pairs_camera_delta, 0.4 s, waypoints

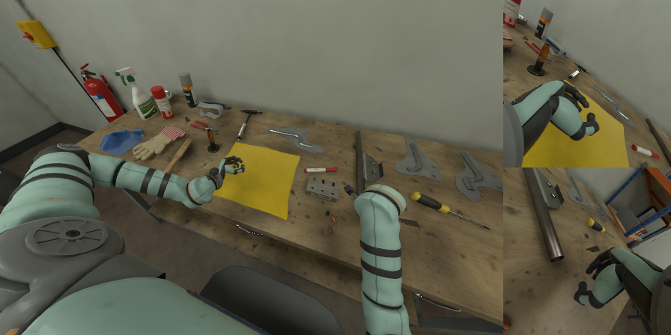R 373 175 517, 2 66 75, 98 -15 10, 9, tips 14 24 91, 15 55 91, 5 36 62. L -28 -13 616, 94 -10 33, 32 63 -71, 6, tips 14 -26 91, 15 -52 92, 6 -37 62. Base. Head 22 46. Camera 707, -2 -66 -75

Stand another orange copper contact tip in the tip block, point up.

R: position x=-2 y=-1 z=+1 rotation rx=-0.1 ry=+0.2 rz=-0.1 grip=+1 thumb thumb_x=+0 thumb_y=+0 thumb_z=+0 index index_x=+0 index_y=+0 index_z=+0 middle middle_x=+0 middle_y=+0 middle_z=+0 | L: position x=-3 y=+0 z=+2 rotation rx=-0.1 ry=+0.2 rz=-0.1 grip=-1 thumb thumb_x=+0 thumb_y=+0 thumb_z=+0 index index_x=+0 index_y=+0 index_z=+0 middle middle_x=+0 middle_y=+0 middle_z=-1 | base forward=+0 left=+88 turn_left=+0.0
